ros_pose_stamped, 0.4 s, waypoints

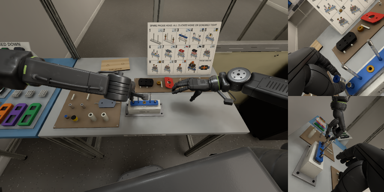R 389 -261 115, 16 39 -91, 36 83 42, 81, tips 13 -10 103, 18 89 104, 3 90 105, -11 90 102, -24 88 86. L 437 -36 111, 0 -1 -100, -96 29 0, 2, tips 12 -29 104, 13 -51 105, 5 -37 54, -8 -34 49, -17 -32 45. Base. Head -13 53. Camera 125 -19 535, 58 -13 -80, -23 -97 0
right_pose: {position: {x: 0.3891, y: -0.2614, z: 0.1145}, orientation: {x: 0.197, y: 0.956, z: 0.213, w: 0.042}}
right_gripper: {position: 0.0806}
right_thumb: {thumb_x: 0.0126, thumb_y: -0.0104, thumb_z: 0.1033}
right_index: {index_x: 0.0177, index_y: 0.0890, index_z: 0.1042}
right_middle: {middle_x: 0.0033, middle_y: 0.0897, middle_z: 0.1053}
right_ring: {ring_x: -0.0105, ring_y: 0.0899, ring_z: 0.1022}
right_little: {little_x: -0.0236, little_y: 0.0879, little_z: 0.0857}
left_pose: {position: {x: 0.4366, y: -0.0363, z: 0.1114}, orientation: {x: 0.594, y: -0.804, z: 0.003, w: 0.001}}
left_gripper: {position: 0.0019}
left_thumb: {thumb_x: 0.0124, thumb_y: -0.0294, thumb_z: 0.1042}
left_index: {index_x: 0.0130, index_y: -0.0512, index_z: 0.1052}
left_middle: {middle_x: 0.0053, middle_y: -0.0367, middle_z: 0.0540}
left_ring: {ring_x: -0.0078, ring_y: -0.0335, ring_z: 0.0493}
left_little: {little_x: -0.0167, little_y: -0.0321, little_z: 0.0455}
base: {forward: 0.0000, left: 0.0000, turn_left: 0.000}
head: {pan: -0.228, tilt: 0.931}

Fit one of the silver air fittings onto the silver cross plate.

right_pose: {position: {x: 0.3892, y: -0.2605, z: 0.1144}, orientation: {x: 0.197, y: 0.956, z: 0.212, w: 0.042}}
right_thumb: {thumb_x: 0.0125, thumb_y: -0.0103, thumb_z: 0.1033}
right_index: {index_x: 0.0178, index_y: 0.0890, index_z: 0.1043}
left_pose: {position: {x: 0.4353, y: -0.0386, z: 0.1021}, orientation: {x: 0.596, y: -0.803, z: -0.002, w: -0.002}}
left_gripper: {position: 0.0000}
left_thumb: {thumb_x: 0.0144, thumb_y: -0.0468, thumb_z: 0.0977}
left_index: {index_x: 0.0159, index_y: -0.0348, index_z: 0.0992}
left_middle: {middle_x: 0.0052, middle_y: -0.0367, middle_z: 0.0544}
left_ring: {ring_x: -0.0080, ring_y: -0.0338, ring_z: 0.0496}
left_little: {little_x: -0.0161, little_y: -0.0321, little_z: 0.0457}
base: {forward: 0.0002, left: -0.0002, turn_left: 0.001}
head: {pan: -0.227, tilt: 0.930}
